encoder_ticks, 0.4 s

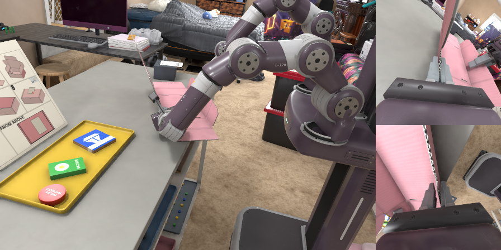R joints -17 19 32 94 12 21 -115, 474 -47 835, 22 14 -97, -82 -51 -26, 16. L joints 17 45 40 64 -90 -73 -126, 579 128 845, 43 -87 -25, -79 -50 37, 6. Torso joints 604. Base. Camera 287 980 1283, 20 -86 -47, -96 -27 10
1858,2260,2407,3121,2181,2291,734,16,2246,2563,2507,2774,1026,1217,616,6,604,0,0,2048

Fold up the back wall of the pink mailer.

1859,2257,2420,3112,2181,2291,733,16,2235,2511,2549,2826,1084,1246,393,0,605,0,0,2048
